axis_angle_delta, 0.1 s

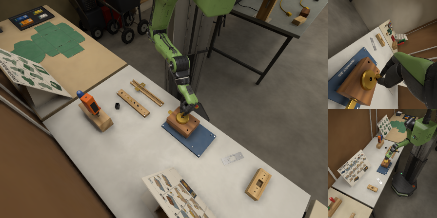R 356 -206 142, 24 -38 -89, 89 46 5, 0, tips 16 37 124, 17 55 126, 6 45 63, -10 43 56. Base. Camera 719 -422 806, -52 17 -84, 30 95 1

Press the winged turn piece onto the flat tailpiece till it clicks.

position: 0.0 0.0 -0.9; rotation: 0.50 0.75 -0.43 0.6; thumb: 0.2 1.0 -0.3; index: 0.1 -1.0 -0.4; middle: 0.0 0.0 0.0; ring: 0.0 0.0 0.0
base: 0.0 0.0 0.0
